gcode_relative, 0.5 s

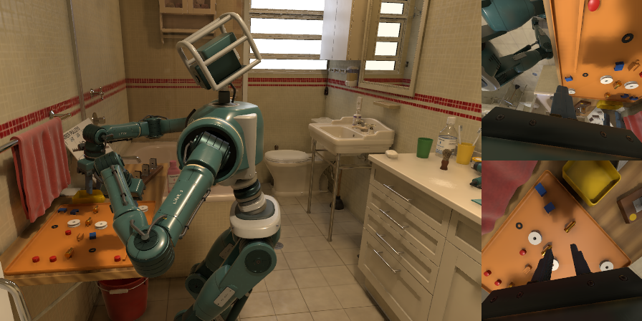R 506 -25 120, 16 -7 -98, -38 -93 0, 34. L 299 150 140, -5 -57 -82, 100 -9 0, 0. Base. Camera -60 1086 590, 3 -95 -30, -100 -3 2

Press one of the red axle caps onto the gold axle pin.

T1 G91 G1 X7.7 Y59.5 Z-5.9 A-4.0 B-9.6 C17.6 S34.0
